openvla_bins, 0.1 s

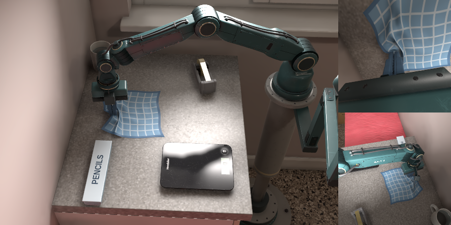R -188 -4 1362, 0 67 74, 100 -7 6, 2. Camera 1909, 0 -67 -74

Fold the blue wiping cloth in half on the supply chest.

132 127 128 128 128 128 0
